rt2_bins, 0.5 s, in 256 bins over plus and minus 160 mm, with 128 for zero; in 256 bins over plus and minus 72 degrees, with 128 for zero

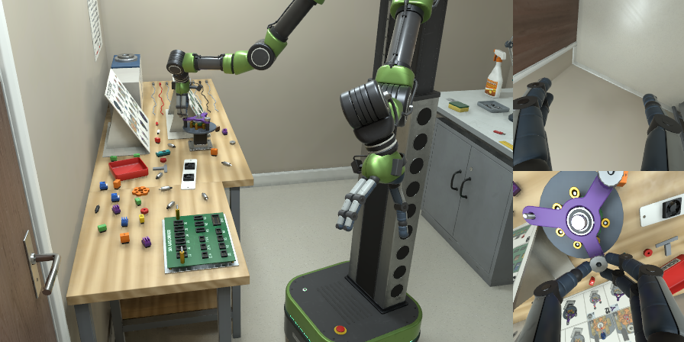R 496 -612 954, 4 6 -100, 54 84 7, 14, tips 0 -18 145, 12 18 146, -12 8 146. L 532 684 1139, 33 35 -88, -94 6 -33, 126, tips 0 75 145, 12 -74 147, -12 -74 147. Base. Camera 1102 1327 1654, -40 -81 -43, -90 44 1

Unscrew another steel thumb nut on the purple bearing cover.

0 129 128 127 127 128 171 255 128 128 128 128 128 128 128 128 128 128 128 128 128 128 128 0 128 128 128 128 128 128 128 128 128 128 128 128
